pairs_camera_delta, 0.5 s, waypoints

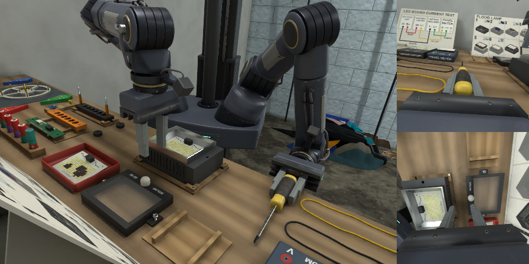R -93 28 542, -5 90 44, -62 32 -72, 38. L 177 129 557, -56 39 -73, -83 -28 49, 29. Base. Camera 1163, 5 -90 -43

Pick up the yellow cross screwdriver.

R: position x=-16 y=+34 z=-7 rotation rx=-0.5 ry=-0.2 rz=+0.1 grip=+5 | L: position x=+2 y=-49 z=-24 rotation rx=-0.2 ry=+0.0 rz=+0.0 grip=-29 | base forward=+0 left=+0 turn_left=+0.0
